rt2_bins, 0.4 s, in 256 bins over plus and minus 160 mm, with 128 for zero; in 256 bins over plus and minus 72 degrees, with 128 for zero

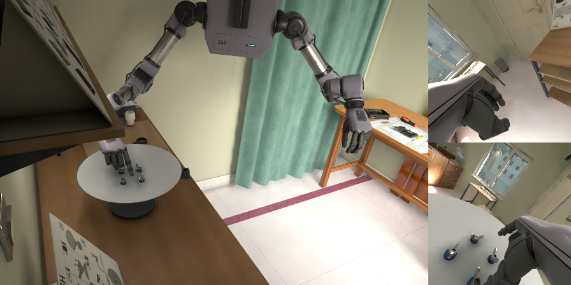R 558 -370 179, 23 19 -95, 73 61 30, 63, tips 13 -4 125, 26 103 125, 5 44 74, -11 40 66, -27 38 59. L 462 419 308, 0 0 -100, -98 -20 0, 23, tips 15 -28 124, 22 -66 125, 5 -65 125, -11 -40 66, -27 -38 60. Base. Camera 1473 -64 857, -87 1 -50, -5 99 9

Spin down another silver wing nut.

0 121 146 132 128 128 128 62 128 125 127 128 128 128 128 128 128 128 128 128 128 128 128 128 128 128 128 128 128 194 128 128 128 128 128 128 128 128 128 128 128 128 128 128 128 128 128 128
